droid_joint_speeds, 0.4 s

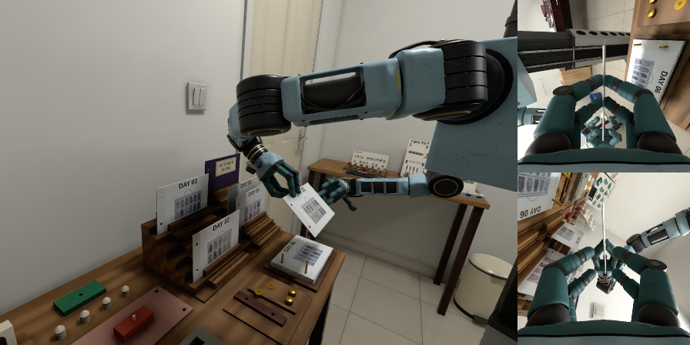R joints 20 9 -35 64 117 -81 -139, 389 69 177, -28 95 10, -52 -24 82, 23, tips 19 -20 131, 19 20 131, -19 20 131, -19 -20 131. L joints 73 49 -93 77 -54 106 54, 366 231 214, -74 -35 -58, 52 24 -82, 0, tips 18 5 129, 19 -6 130, -19 -6 130, -19 5 130. Torso joints 812. Base. Camera -101 684 454, 78 -56 -28, -56 -83 8

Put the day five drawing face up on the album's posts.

[0.00, -0.04, -0.02, -0.02, -0.02, 0.03, -0.02, 0.79, 0.000, 0.000, 0.000, 0.000, 0.000, 0.000, 0.000, 0.000, 0.000, 0.000, 0.000, 0.000, 0.00, -0.01, 0.00, -0.01, 0.00, 0.00, 0.00, 1.00, 0.000, 0.000, 0.000, 0.000, 0.000, 0.000, 0.000, 0.000, 0.000, 0.000, 0.000, 0.000, 0.000, 0.000, 0.000, 0.000]
